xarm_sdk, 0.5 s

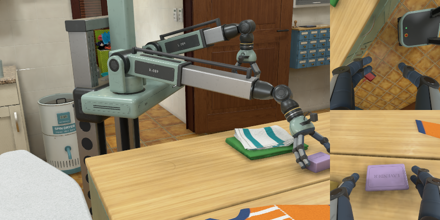R 858 -379 881, 55 -43 -72, -61 -79 0, 117, tips 0 -68 146, 12 67 146, -12 66 147. L 523 84 1013, 0 0 -100, -98 18 0, 58, tips 0 38 145, 12 -37 147, -12 -37 147. Camera 853 -1560 1404, -39 87 -30, 92 40 -4
right.set_servo_cartesian([857.8, -378.9, 880.9, 179.7, -44.0, -37.7])
right.set_gripper_position(789)
right.move_thumb(0.0, -67.8, 145.5)
right.move_index(11.5, 66.5, 146.5)
right.move_middle(-11.5, 66.1, 146.5)
left.set_servo_cartesian([522.8, 84.4, 1012.9, 180.0, 0.2, -100.5])
left.set_gripper_position(393)
left.move_thumb(0.0, 38.4, 145.2)
left.move_index(11.5, -37.0, 146.7)
left.move_middle(-11.5, -36.8, 146.9)

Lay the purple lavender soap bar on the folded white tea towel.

right.set_servo_cartesian([857.9, -379.0, 881.5, 179.7, -44.0, -37.7])
right.set_gripper_position(601)
right.move_thumb(0.0, -53.9, 145.7)
right.move_index(11.5, 49.4, 146.6)
right.move_middle(-11.5, 49.1, 146.6)
left.set_servo_cartesian([522.8, 84.5, 1012.9, 180.0, 0.2, -100.5])
left.move_thumb(0.0, 38.4, 145.1)
left.move_index(11.5, -37.4, 146.9)
left.move_middle(-11.5, -37.9, 146.5)
